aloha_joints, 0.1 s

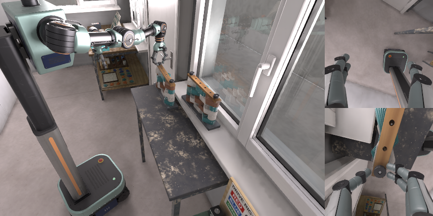R joints 69 -15 22 -5 -91 -160, 680 -79 200, 0 -1 -100, -99 12 0, 34, tips 0 -26 145, 12 25 146, -12 25 146. L joints 5 23 112 25 -115 99, 424 327 123, 0 0 -100, 0 -100 0, 126, tips 0 75 145, 12 -74 147, -12 -74 147. Torso joints 892. Base. Camera -112 -1030 782, 51 59 -62, 76 -65 0
[0.085, 0.397, 1.957, 0.440, -2.007, 1.732, 1.00, 0.000, 0.075, 0.145, 0.012, -0.074, 0.147, -0.012, -0.074, 0.147, 1.205, -0.257, 0.379, -0.095, -1.596, -2.785, 0.27, 0.000, -0.026, 0.145, 0.012, 0.025, 0.146, -0.012, 0.025, 0.146, 0.892, 0.000, 0.000, 0.000]

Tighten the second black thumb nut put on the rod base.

[0.085, 0.397, 1.957, 0.440, -2.007, 1.732, 1.00, 0.000, 0.075, 0.145, 0.012, -0.074, 0.147, -0.012, -0.074, 0.147, 1.205, -0.257, 0.379, -0.095, -1.597, -2.783, 0.21, 0.000, -0.022, 0.145, 0.012, 0.021, 0.146, -0.012, 0.021, 0.146, 0.892, 0.000, 0.000, 0.000]
